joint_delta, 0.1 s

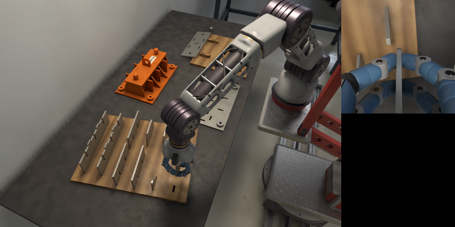R joints -62 42 74 0 63 -124, 608 592 113, 0 0 -100, -99 -10 0, 0, tips 19 -6 146, 18 9 147, -18 7 146, -18 -8 146. Torso joints 380. Base. Camera 469 967 840, 27 -60 -75, -92 -40 0

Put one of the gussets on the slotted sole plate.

R514445593497463586501t500524486i500466479m500469480r500531481 B500500500
